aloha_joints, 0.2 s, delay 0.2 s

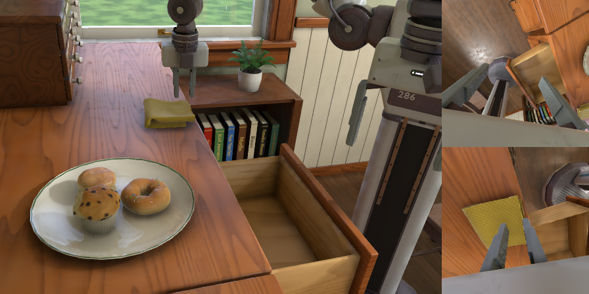R joints 6 133 -45 117 -40 24 68, 247 -565 954, 0 0 -100, -64 77 0, 28. L joints 133 -9 -116 68 -77 51 163, 512 -47 1108, 0 0 -100, 0 -100 0, 104. Torso joints 663. Camera 1045 -46 1369, -77 -39 -51, -48 87 6
[2.321, -0.151, -2.027, 1.192, -1.349, 0.892, 2.839, 1.00, 0.106, 2.329, -0.779, 2.038, -0.705, 0.424, 1.182, 0.27, 0.663]

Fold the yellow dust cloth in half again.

[2.321, -0.152, -2.029, 1.190, -1.349, 0.894, 2.837, 1.00, 0.109, 2.261, -0.831, 2.103, -0.677, 0.297, 1.195, 0.27, 0.663]
